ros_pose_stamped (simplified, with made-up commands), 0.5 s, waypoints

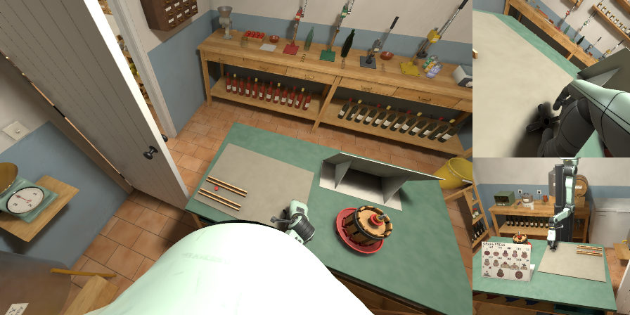R 416 -253 40, 0 0 -100, 92 -39 0, 28, tips 22 23 129, 22 89 131, 8 52 90, -13 48 79. Base. Camera 104 2 944, 59 2 -80, 3 -100 0
pose: {position: {x: 0.4165, y: -0.2531, z: 0.0399}, orientation: {x: -0.834, y: -0.552, z: -0.001, w: 0.001}}
gripper: {position: 0.0282}
thumb: {thumb_x: 0.0216, thumb_y: 0.0232, thumb_z: 0.1291}
index: {index_x: 0.0219, index_y: 0.0886, index_z: 0.1306}
middle: {middle_x: 0.0080, middle_y: 0.0525, middle_z: 0.0895}
ring: {ring_x: -0.0133, ring_y: 0.0485, ring_z: 0.0793}
base: {forward: 0.0000, left: 0.0000, turn_left: 0.000}

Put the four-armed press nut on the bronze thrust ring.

pose: {position: {x: 0.4156, y: -0.2532, z: 0.0108}, orientation: {x: -0.834, y: -0.552, z: -0.001, w: 0.001}}
gripper: {position: 0.0281}
thumb: {thumb_x: 0.0215, thumb_y: 0.0227, thumb_z: 0.1291}
index: {index_x: 0.0216, index_y: 0.0885, index_z: 0.1303}
middle: {middle_x: 0.0080, middle_y: 0.0525, middle_z: 0.0896}
ring: {ring_x: -0.0135, ring_y: 0.0485, ring_z: 0.0790}
